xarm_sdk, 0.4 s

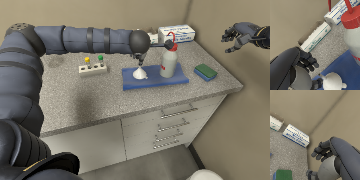R 753 -27 1102, 39 26 -88, 74 49 47, 33, tips 15 23 124, 21 70 125, 4 70 125, -12 71 121, -28 73 109. L 599 284 1012, 18 10 -98, -84 -50 -21, 26, tips 15 -27 124, 22 -68 125, 3 -67 126, -12 -67 121, -27 -69 110. Camera 119 39 1404, 58 33 -74, 49 -87 0
right.set_servo_cartesian([753.1, -26.6, 1102.2, 152.1, 0.1, 123.5])
right.set_gripper_position(288)
right.move_thumb(15.2, 22.8, 124.2)
right.move_index(20.8, 70.3, 125.3)
right.move_middle(4.1, 70.5, 125.2)
right.move_ring(-12.3, 71.0, 121.4)
right.move_little(-27.9, 73.1, 109.0)
left.set_servo_cartesian([598.7, 283.8, 1012.2, -168.0, -0.1, -59.4])
left.set_gripper_position(228)
left.move_thumb(14.8, -26.7, 124.0)
left.move_index(21.5, -67.7, 125.1)
left.move_middle(3.4, -67.2, 125.5)
left.move_ring(-12.1, -67.3, 121.2)
left.move_little(-27.2, -69.4, 109.6)

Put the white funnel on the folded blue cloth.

right.set_servo_cartesian([752.7, -26.3, 1102.6, 152.1, 0.1, 123.5])
right.set_gripper_position(292)
right.move_thumb(15.1, 22.9, 124.2)
right.move_index(20.8, 70.1, 125.2)
right.move_middle(4.1, 71.2, 125.0)
right.move_ring(-12.2, 70.4, 121.3)
right.move_little(-27.8, 73.2, 108.9)
left.set_servo_cartesian([551.5, 332.0, 1063.7, -167.9, -0.1, -55.9])
left.set_gripper_position(232)
left.move_thumb(14.7, -26.6, 124.0)
left.move_index(21.5, -67.8, 125.1)
left.move_middle(3.5, -67.9, 125.5)
left.move_ring(-12.1, -67.4, 121.1)
left.move_little(-27.9, -68.7, 109.5)
